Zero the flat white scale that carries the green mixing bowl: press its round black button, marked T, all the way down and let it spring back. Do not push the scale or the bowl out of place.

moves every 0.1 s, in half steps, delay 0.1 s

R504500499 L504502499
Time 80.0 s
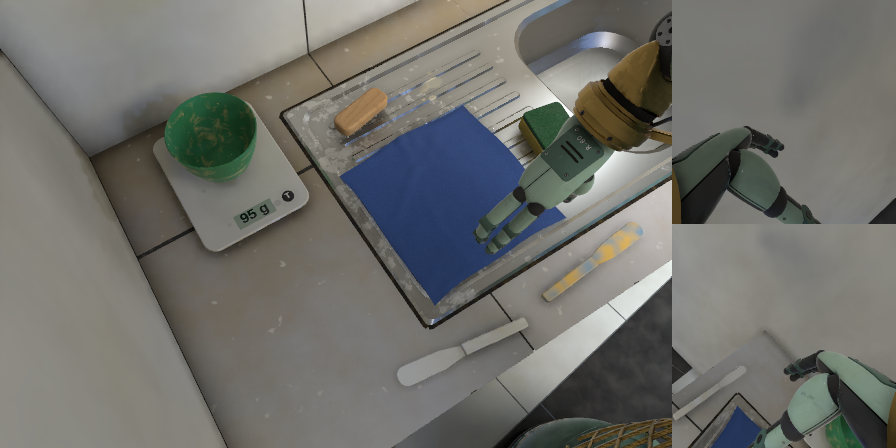C566 R544624307500600500415500448081t513490603i518589604m503590605e573581270 L538612184500600500585500552081t513510603i518411604m503411605e606592176

Rt506503501i500503499m500501500
Rt531522501i501508497m500508499
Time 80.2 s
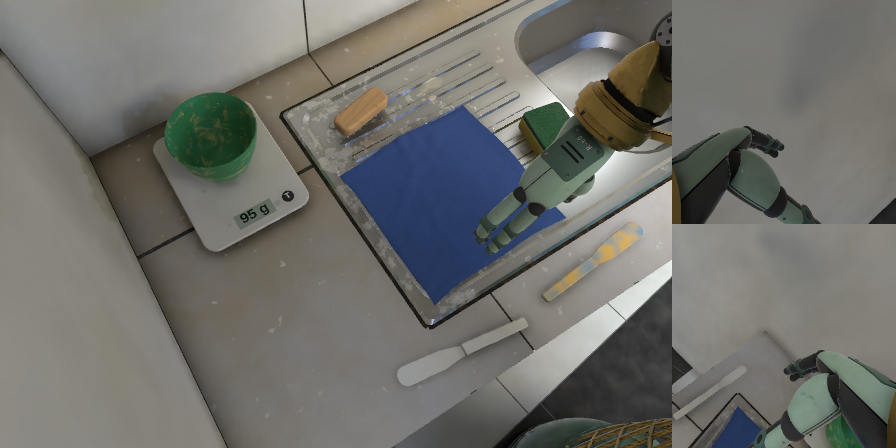C566 R544624307500600500415500448081t513490603i518589604m503590605e573581270 L538612184500600500585500552081t513510603i518411604m503411605e606592177

Rt549548489i503521488m500519496
Rt543570472i504527481m500530487
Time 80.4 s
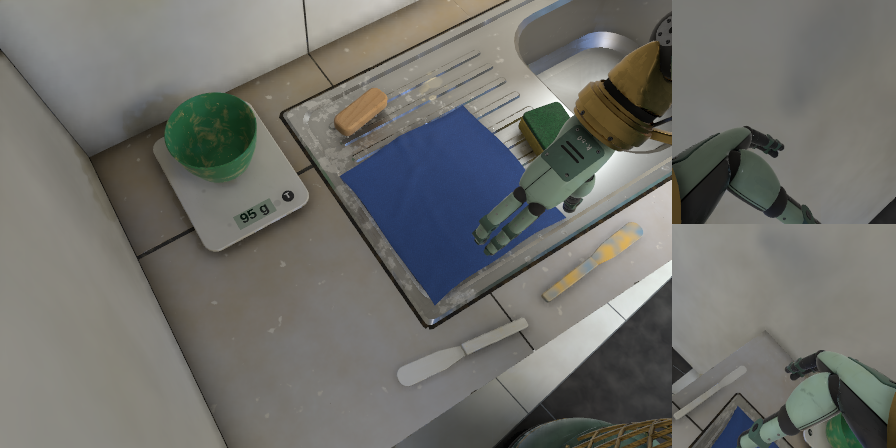C566 R544624307500600500415500448081t531500605i518594602m503594605e573581270 L538612184500600500585500552081t513510603i518411604m503411605e606592177

Rt510576460i504523481m500529483 L506500498
Rt487556468i502514486m500516489
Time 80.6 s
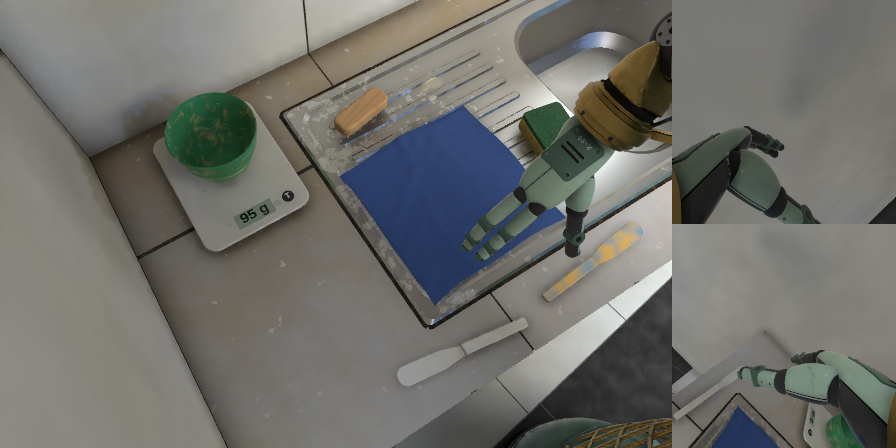C566 R544624307500600500415500448057t567543588i521612591m503614598e573581270 L538612184500600500585500552081t513510603i518411604m503411605e606592177

Rt484528484i501503497m500508493
Rt491508496i499499501m500502498
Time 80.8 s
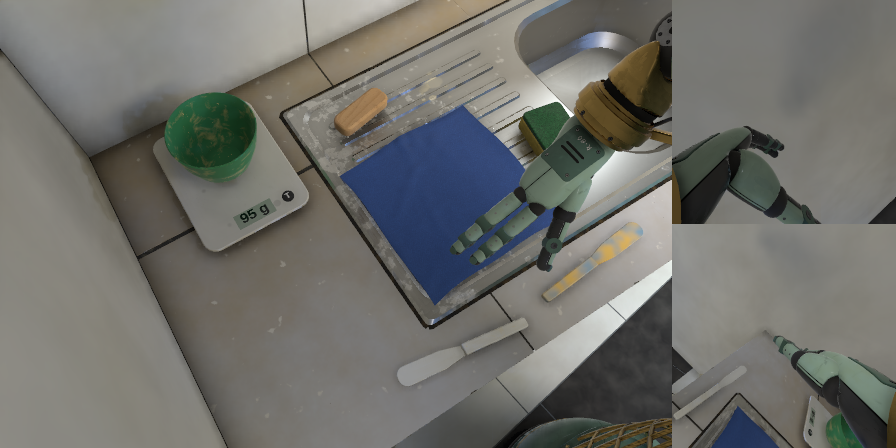C566 R544624307500600500415500448029t557580566i522618584m503625590e573581270 L538612184500600500585500552081t513510603i518411604m503411605e606592177

Rt496494506i494479517m500480512
Rt492482510i492450523m500440514
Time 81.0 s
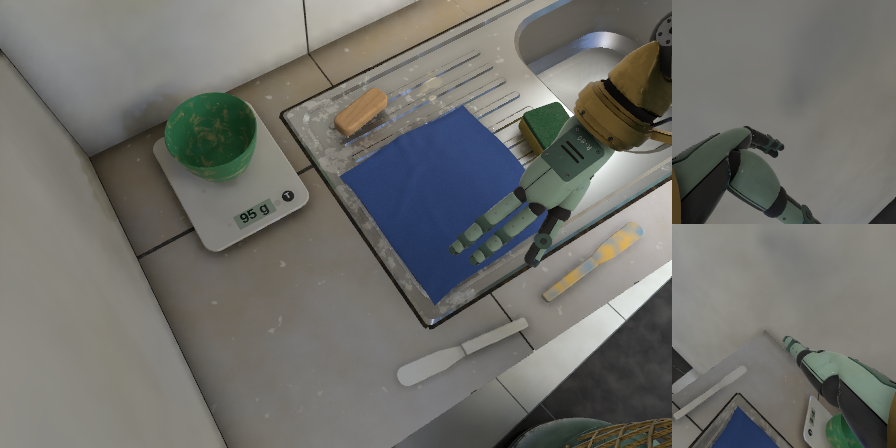C566 R544624307500600500415500448025t552584565i522617586m503626589e573581270 L538612184500600500585500552081t513510603i518411604m503411605e606592177

Rt483471509i494433517m501417486
Rt474464499i497446506m502435462
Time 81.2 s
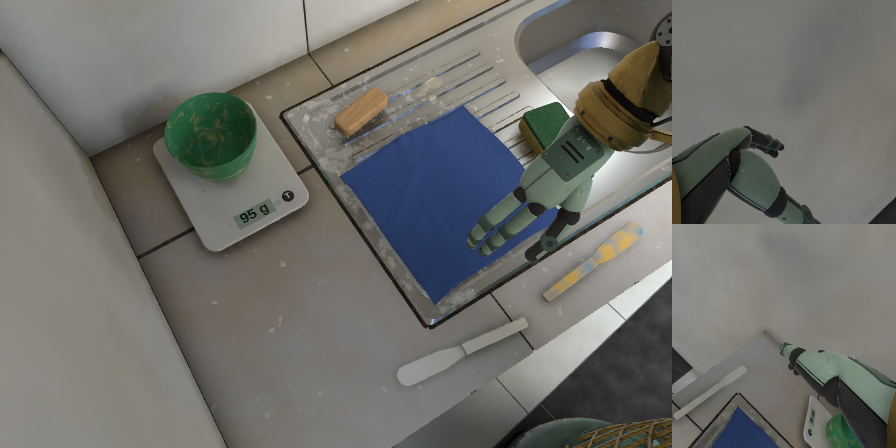C566 R544624307500600500415500448000t546573573i515587605m503586605e573581270 L538612184500600500585500552081t513510603i518411604m503411605e606592177

Rt476469493m502469463
Rt484480495i501486497m501493483
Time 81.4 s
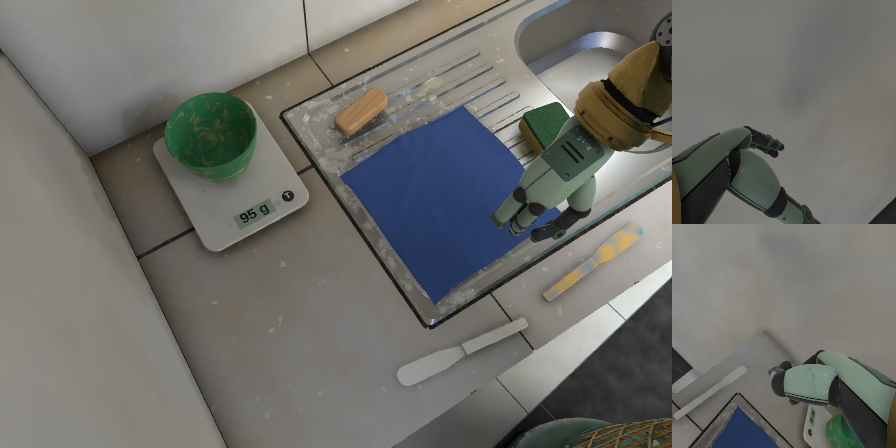C566 R544624307500600500415500448000t531553573i514551607m504540575e573581270 L538612184500600500585500552081t513510603i518411604m503411605e606592177

Rt491490499i501493498m500498494
Rt497496499m500499496
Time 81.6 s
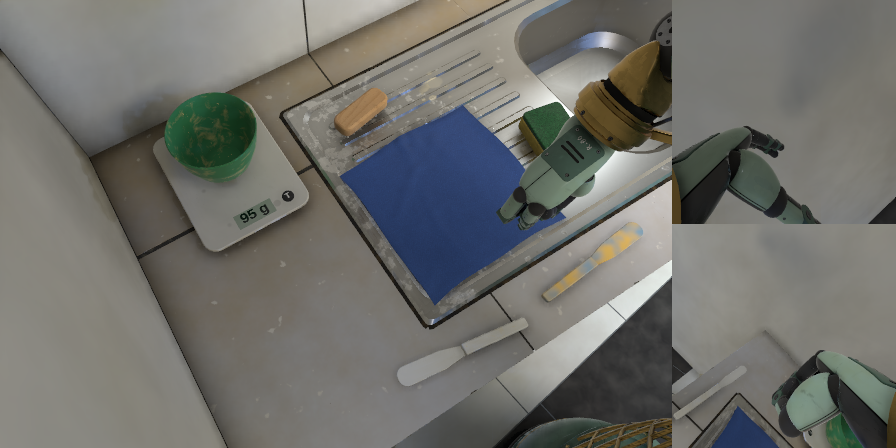C566 R544624307500600500415500448000t521540569i514543605m505537566e573581270 L538612184500600500585500552081t513510603i518411604m503411605e606592177

R500500500t498498498i500497499
R497500502501502502500
